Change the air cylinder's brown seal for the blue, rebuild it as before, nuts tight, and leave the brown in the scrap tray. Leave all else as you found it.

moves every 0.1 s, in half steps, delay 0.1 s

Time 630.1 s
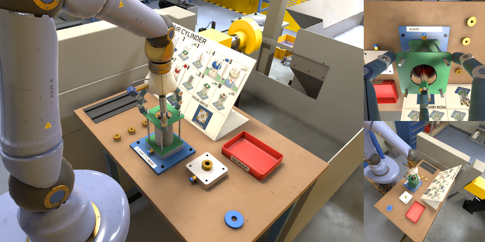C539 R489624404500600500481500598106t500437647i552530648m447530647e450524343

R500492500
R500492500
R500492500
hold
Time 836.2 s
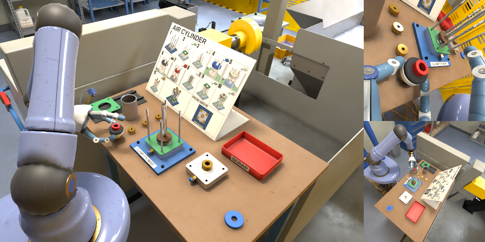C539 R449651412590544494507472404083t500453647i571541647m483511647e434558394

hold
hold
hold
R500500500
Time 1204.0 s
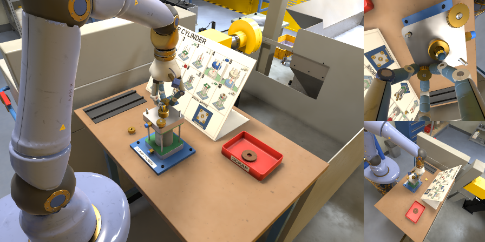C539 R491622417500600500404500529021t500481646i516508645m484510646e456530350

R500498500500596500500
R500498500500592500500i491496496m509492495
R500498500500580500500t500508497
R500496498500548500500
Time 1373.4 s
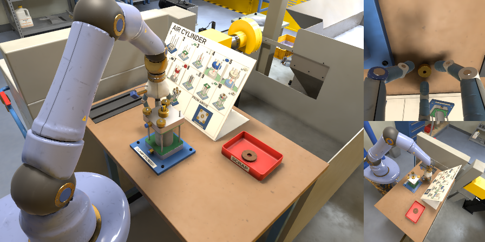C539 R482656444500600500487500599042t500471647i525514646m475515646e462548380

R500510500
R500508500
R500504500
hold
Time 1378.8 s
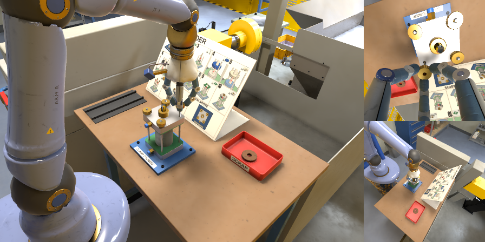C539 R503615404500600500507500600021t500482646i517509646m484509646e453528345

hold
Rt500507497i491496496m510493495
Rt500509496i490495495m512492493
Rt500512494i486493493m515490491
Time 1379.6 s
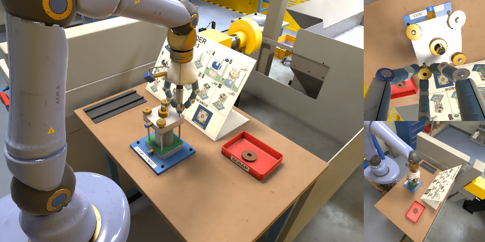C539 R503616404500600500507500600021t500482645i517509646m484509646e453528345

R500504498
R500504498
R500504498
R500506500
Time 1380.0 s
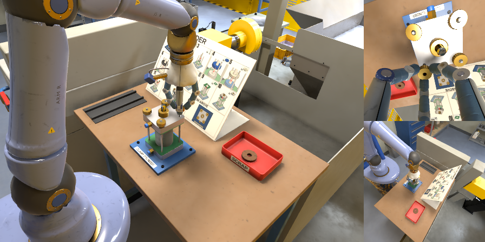C539 R503618404500600500507500600021t500482645i517509646m484509646e453528345

R500506500
R500504500
R500502500
R498504500
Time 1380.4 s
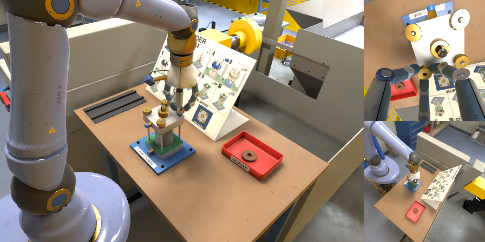C539 R503619404500600500507500600021t500482645i517509646m484509646e454528346

R498506500
R500504500
R500504500
R498506498
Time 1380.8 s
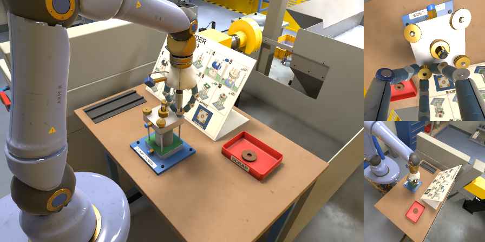C539 R503620404500600500507500600021t500482645i517509646m484509646e454528346

R498506498
R500504500
R498498500
hold
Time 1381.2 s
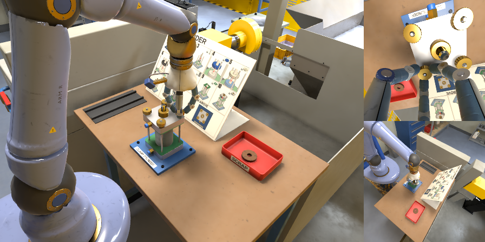C539 R503621404500600500507500600020t500483645i516509646m483509646e454528346

hold
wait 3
R498498500500540500500i484492492m518491490
R500498500500578500500
R500498498502592500500
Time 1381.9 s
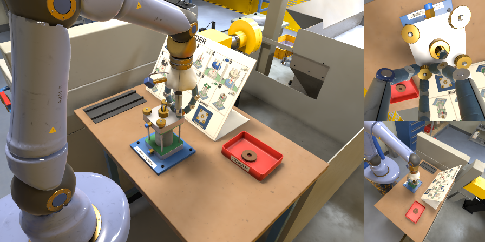C539 R502621404500600500527500596020t500483645i516509646m484509646e454528346

R500500500502594500500t500511495
R500500500500592500500
R500500502500584500500i484494492m516490491
R500500502500552500500t500510495m515490491
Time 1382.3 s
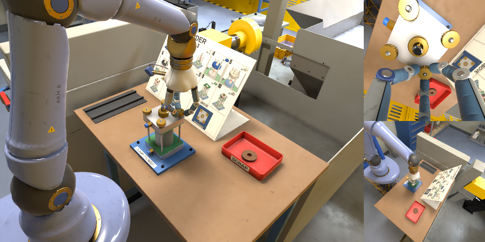C539 R502621404500600500583500556021t500483645i517508646m484510646e453528347

Ri485495492
Rm515491492
Rt500511495i485494492m516491491
R500500500500500500500t500509496i488495494m513493493
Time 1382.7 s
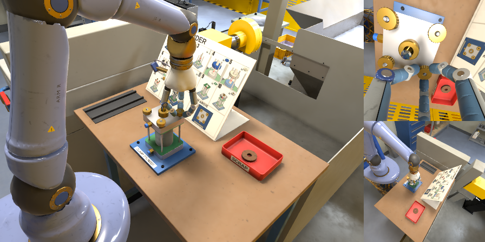C539 R502621404500600500590500543021t500482646i517509646m484509646e453528347

Rt500503499i496498498m505497498
Rt500499500i501500500m499500500
Rt500499500i501501500m499500500
Rt500498500i501501500m498501500
Rt500498500i501501500
Rt500496500i503502500m497502500
Rt500497500
Rt500497500
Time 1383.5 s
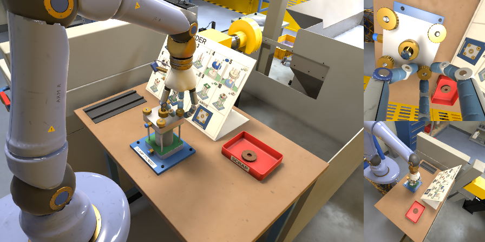C539 R502621404500600500590500543030t500477646i521511646m480511646e453528347

Ri501502500m498501500
R500498500500494500500t500498500
R500498500500462500500i501501500m499501500
R500500500500428500500i501501501
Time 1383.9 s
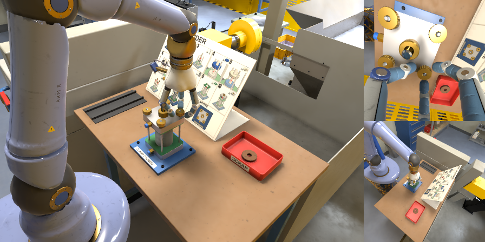C539 R502621404500600500584500554034t500475646i522512646m478512646e453528347

R500500500500410500500
R500500500500406500500
R500500500500408500500
R500500500500416500500t500500501
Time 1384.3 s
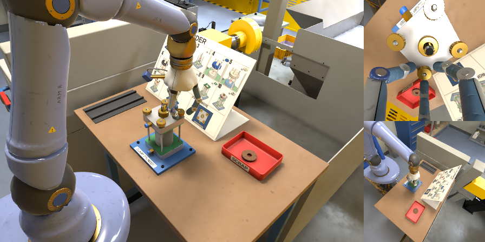C539 R502621404500600500530500595036t500474646i522513647m478513646e454528346

R500500500500448500500
hold
hold
hold
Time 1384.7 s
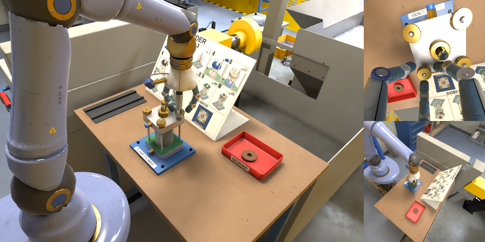C539 R502621404500600500508500600036t500474647i522513647m478513646e454528346

Rt500506500i495497500m504498500
hold
Rt500505500i495497500
Rt500502499i498499499
Rt500507497i492495496m508495497
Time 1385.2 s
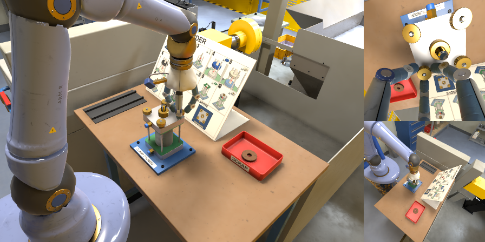C539 R502621404500600500508500600025t500480647i518511647m481511646e454528346

Rt500512495i486492493m513492494
R500498500500520500500i486492493m513493493
R500496500500556500500
R500496500500584500500t500509496i488493494m510494495
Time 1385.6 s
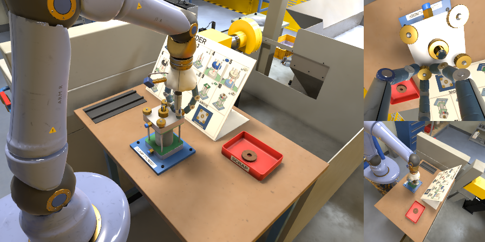C539 R502621404500600500528500596021t500482646i516510646m484510646e454528346

R500498500500594500500
R500498500500594500500t500510496
R500498498500590500500t500511495i487493493m511493494
R500498498500568500500
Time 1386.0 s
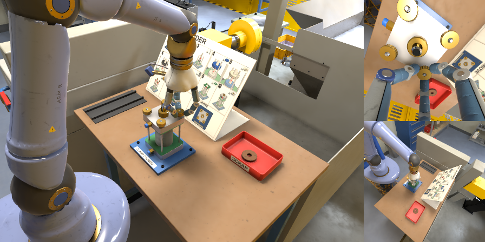C539 R502621404500600500583500555021t500482646i517509646m484510646e453528347

R500498500500532500500t500510496i487493494
R500498498500508500500t500508497i490494496m508494496
Rt500506497i492496496m506496497
Ri492496496m505496497
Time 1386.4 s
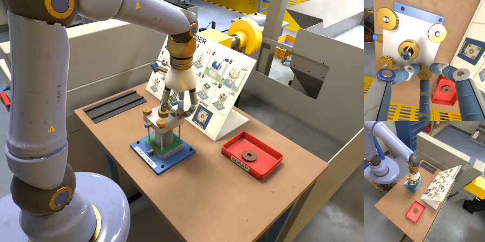C539 R502621404500600500590500543024t500481647i518510646m483510646e453528347

R500498500t500505498i493496497m504496498
Rt500504499i495497498m503497499
Rt500501499i498499499m501499499
Rt500500499i501500500m500500499
Rt500499500i501501500m499501500
Rt500498500i502501500m499501500
Rt500498500i502501500m498501500
Rt500495500i504502500m496502500
Ri503502500
Rm497501501
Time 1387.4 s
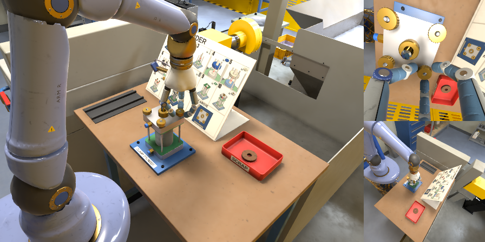C539 R502621404500600500590500543033t500476646i522512647m479512646e453528347

Rt500498500
R500500500500494500500t500499500
R500500500500462500500
R500500500500428500500
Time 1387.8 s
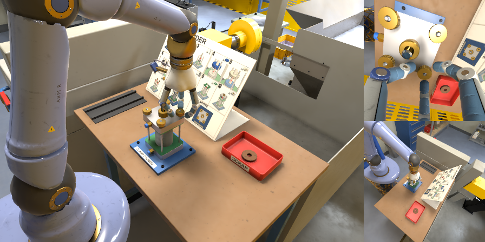C539 R502621404500600500584500554036t500474647i522513647m478513647e453528347

R500500500500410500500
R500500500500406500500
R500500500500408500500
R500500500500416500500
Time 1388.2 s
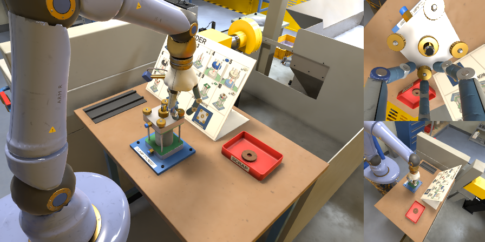C539 R502621404500600500530500595036t500474647i522513647m478513647e454528346

R500500500500448500500
hold
hold
R500498500
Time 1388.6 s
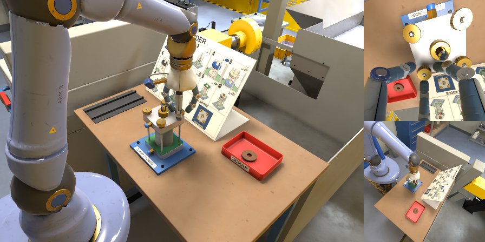C539 R502621404500600500508500600036t500474647i522513647m478513647e454528346

Rt500503500i498498500m503499500
Rt500505500i496497500m505497500
Rt500505500
Rt500502500i498499500m502499500
Rt500509496i488493494m512493494
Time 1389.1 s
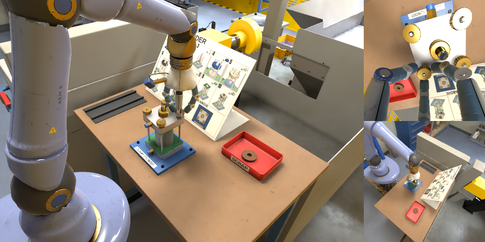C539 R502621404500600500508500600026t500479647i519510647m482510647e454528346

Rt500518491i477487486m523487486
R500500500500506500500t500514494i483491491m518490490
R500498500500538500500t500514493i483490490m519489489
R500498500500572500500t500515493i482490490m520487488
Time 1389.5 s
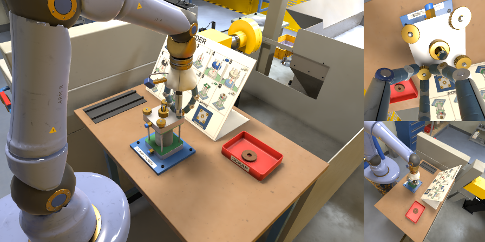C539 R502621404500600500520500598020t500482645i516508645m485510646e454528346

R500500500500590500500t500516492i480490488m520486487
R500498500500594500500t500518491i477489487m522484485
R500498500500592500500t500520490i475488485m524483483
R498498498500584500500t500520489i474488484m525483482
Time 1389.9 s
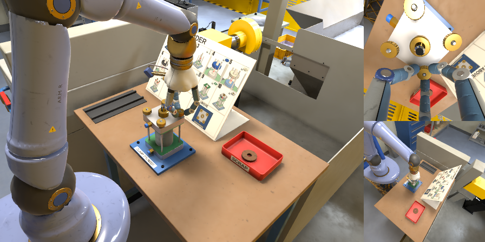C539 R502621404500600500578500562020t500482645i516507645m485510646e453529347

R498498498500552500500i476489485m524483483
Rt500518490m522483484
Rt500517491i477490486m521483485
hold
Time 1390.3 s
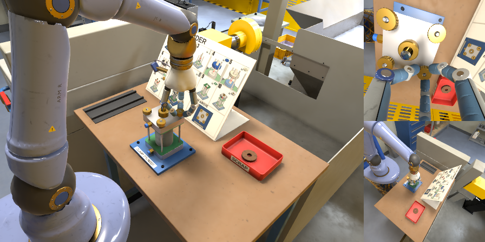C539 R502621404500600500590500543020t500482645i515508645m485510646e453529347

Rt500513494i483492491m516487490
Rt500504498i494497497m506496497
Rt500499500i501500500m500501500
Rt500499500i501500500m499501500
Rt500498500i501500500
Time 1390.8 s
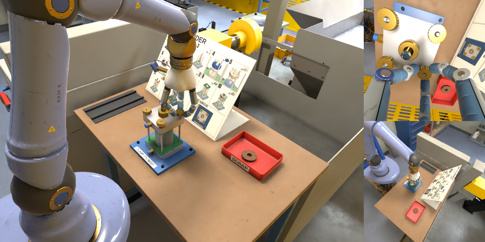C539 R502621404500600500590500543025t500480646i518510646m483512646e453528347

Rt500498500i501500500m499500500
Rt500497500i502501500m497501500
R500500500t500498500i502501499m497501499
Rm498501499
Rt500499500i502501500m498501500
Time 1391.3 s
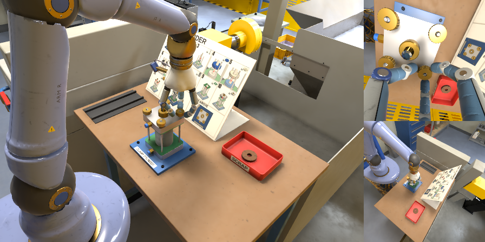C539 R502621404500600500590500543030t500477646i520511645m480513646e453528347

R500500500500494500500t500498501i502502501m498500501
R500500500500462500500t500497501i502502501m498500501
R502500500500428500500
R502500500500410500500
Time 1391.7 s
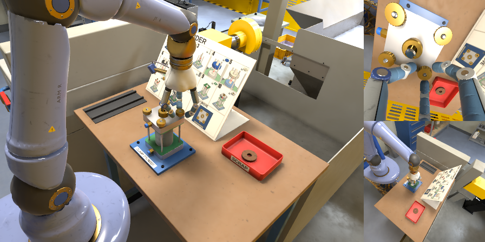C539 R502621404500600500574500567034t500475646i521512646m478513646e453528347

R500498500500406500500m499500500
R500498500500408500500
R500498500500416500500
R500500500500450500500
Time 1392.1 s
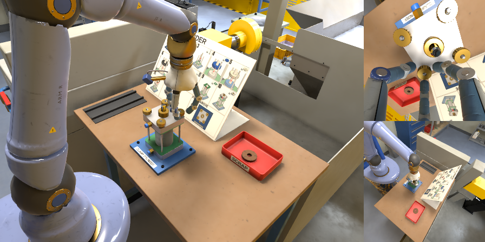C539 R502621404500600500515500599035t500474647i522513646m478513646e454528346

R500500500500484500500
hold
hold
Rt500505500i497498500m504498500
hold
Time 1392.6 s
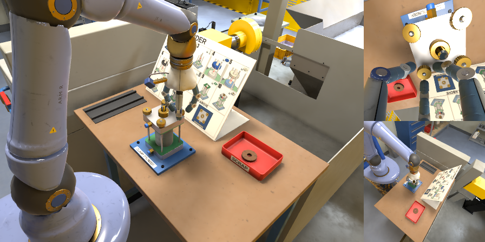C539 R502621404500600500508500600034t500475647i521512646m478513646e454528346

Rt500505500i497498500m504498500
Rt500503500i497498500m504498500
Rt500509496i489494495m511493495
Rt500519491i477487487m523487486
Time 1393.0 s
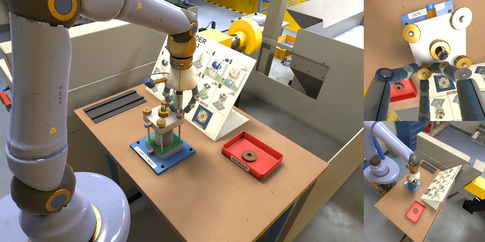C539 R503621404500600500508500600023t500481646i517510646m483510646e454528346

R498500500500520500500t500519490i478487486m523487485
R498498500500558500500t500517491i480489488m521489487
R500498500500584500500t500515492i482490489m519489488
R500498500500592500500t500515492i480490488m520488487
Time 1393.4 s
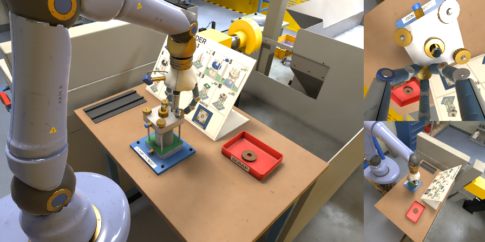C539 R502621404500600500544500590020t500483645i516508645m484510645e454528346

R500498500502594500500t500516492
R500498500502592500500
R502498500500568500500
R502498500500532500500
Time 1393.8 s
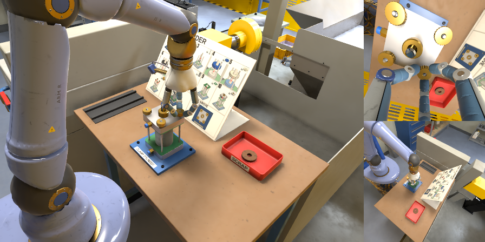C539 R502621404500600500589500546020t500482646i516509645m484509645e453528347

Rt500513494i483492491m517491491
Rt500514492i482491489m518490489
Rt500513494i484492491m516491491
Rt500507497i491496496m508495496
Rt500501500i499500500m501500500
R500498500t500499500i501500500m499501500
Rt500499500i501501500m499501500
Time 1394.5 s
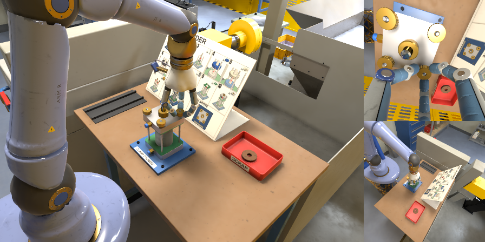C539 R503621404500600500590500543024t500480646i518509646m482510646e453528347

Rt500498499i501501499m499501499
Rt500498499i502501499m498501499
Rt500497500i503502500m497502500
Rt500497500
R500500500500480500500t500497501m498501501
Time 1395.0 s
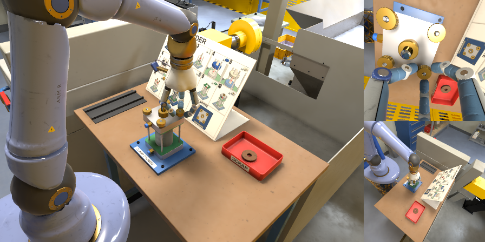C539 R503621404500600500590500543031t500477646i521511645m480512645e453528347

R500500500500442500500i501502501m498501501
R500500500500416500500t500498501i501501501
R500500498500408500500t500499500i501501501
R500500498500406500500
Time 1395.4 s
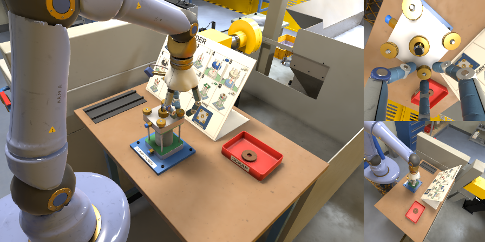C539 R502621404500600500554500584034t500474647i522512646m478512646e454528346

R500498500500410500500
R500498500500432500500
R500500500500468500500
hold
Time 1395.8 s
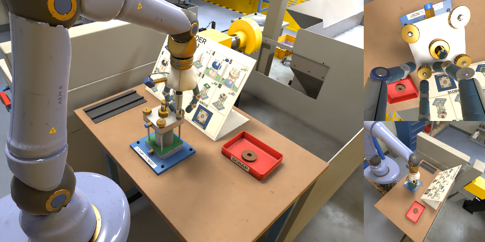C539 R503621404500600500508500600035t500474646i522513647m478513646e454528346

hold
Rt500502500i498499500m502499500
Rt500505500i496498500m504498500
Ri496498500
Rt500505500i496498500m504498500
Rt500509497i488493495m511493495
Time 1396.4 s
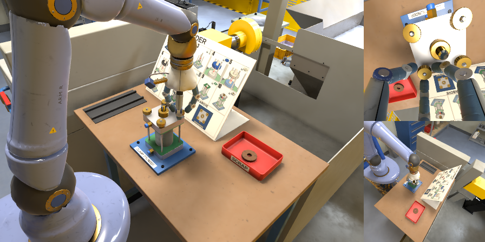C539 R503621404500600500508500600027t500479646i519511647m481511646e454528346

Rt500501500i498499500m501499500
Rt500507497i490494495m509495496
Rt500516492i480488488m519489489
R500500500500506500500t500519490i476486484m524487485
R500500500500538500500t500516492i479488487m520489488
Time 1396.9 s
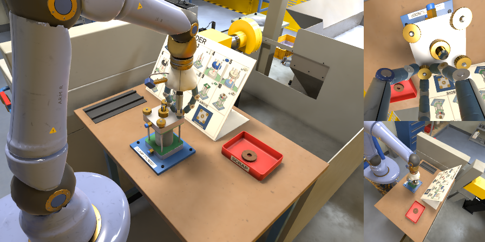C539 R503621404500600500508500600021t500482646i516510646m485509646e454528346

R498500500500574500500t500514493i481489489m517490490
R498500500500590500500t500513494i482489490m516490491
R498500500500594500500i483489490m515491491
R500500500500592500500
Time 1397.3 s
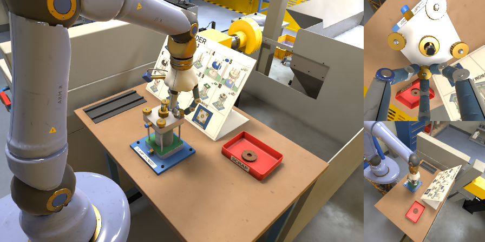C539 R503621404500600500559500580020t500482646i516510646m485509646e454528346

R500500500500582500500i484490491
R500500500500552500500t500512494m515491492
hold
hold
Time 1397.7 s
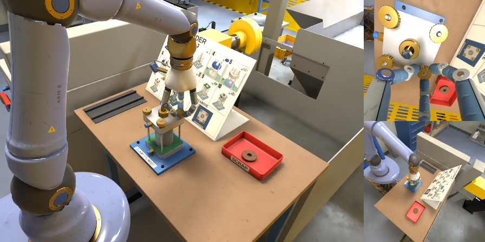C539 R503621404500600500590500543020t500482646i516509646m485509646e453528347

hold
Rt500507497i492495496m508495496
Rt500500501i499500500m501500500
Rt500499500i501500500m499500500
Rt500499500i501501500m499501500
Rt500498499i501501499m499501499
Rt500497500i502501500m498501500
Rt500496500i503502500m497502500
